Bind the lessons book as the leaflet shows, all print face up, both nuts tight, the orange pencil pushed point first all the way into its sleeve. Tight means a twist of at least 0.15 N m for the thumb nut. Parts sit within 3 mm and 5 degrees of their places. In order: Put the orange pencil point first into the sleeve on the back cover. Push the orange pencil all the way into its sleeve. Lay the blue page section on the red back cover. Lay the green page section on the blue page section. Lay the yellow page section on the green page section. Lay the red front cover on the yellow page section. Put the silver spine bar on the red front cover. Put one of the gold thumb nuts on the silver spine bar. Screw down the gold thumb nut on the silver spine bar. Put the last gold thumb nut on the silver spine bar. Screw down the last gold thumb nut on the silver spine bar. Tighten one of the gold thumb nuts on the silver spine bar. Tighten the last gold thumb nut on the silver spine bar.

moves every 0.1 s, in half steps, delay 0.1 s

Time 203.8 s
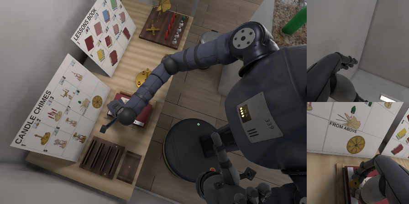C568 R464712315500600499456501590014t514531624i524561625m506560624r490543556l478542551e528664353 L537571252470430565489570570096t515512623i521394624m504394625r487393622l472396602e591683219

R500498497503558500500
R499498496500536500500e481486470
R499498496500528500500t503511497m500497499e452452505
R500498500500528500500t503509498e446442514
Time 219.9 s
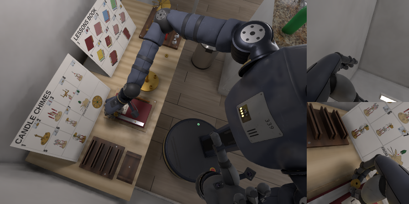C568 R464713314500600500403500476014t515532624i524560625m506562625r490540563l479539557e519631385 L537571252470430565489570570096t515512623i521394624m504394625r487393622l472396602e591683218

R499500498501610502500t501513496m499492497r500500497
R500500500501612502500t502516495i499493498r500500497l500500498e477544420
R498500501500612500500t502518494m499491496l500500498
R498500501502614499500t503519494i498492497m500491496r500501497
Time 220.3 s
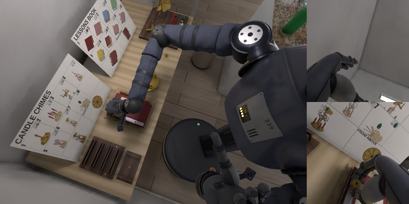C568 R464713314499600499415500553013t515532624i524559625m506561625r490540560l479539554e515641370 L537571252470430565489570570096t515512623i521394624m504394625r487393622l472396602e591683219

R500500500502614499500l500501498e485534405
R500500500502612499500
R499500498502612499500
R499500498500612500500r499501499l500501499
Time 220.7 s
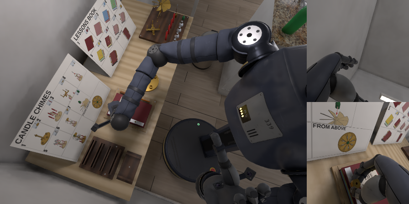C568 R464713314500600500483500598013t515532624i524559625m506561625r490541557l479540552e513648350 L537571252470430565489570570096t515512623i521394624m504394625r487393622l472396602e591684219

R500498497500612500500e492496417
R502500499500590500500t502510497i499495498m500495498r500501500
R502500499500546500500t500501500i500499500m500499500r501499501l500499501
R502498499500490500500t500498500i500501500m500501500
